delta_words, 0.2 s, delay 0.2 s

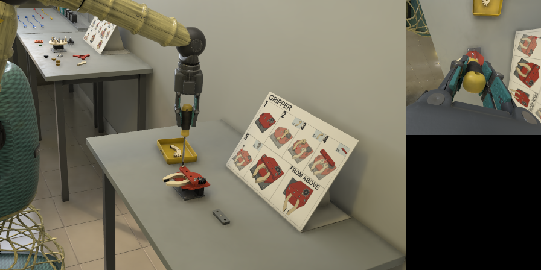R -14 532 1297, 0 100 0, 100 0 8, 31. Base. Camera 769, 3 41 91, 100 -7 0

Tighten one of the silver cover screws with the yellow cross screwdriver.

R left 2 up 4 away 2 ccw 38 close 31 B500500500
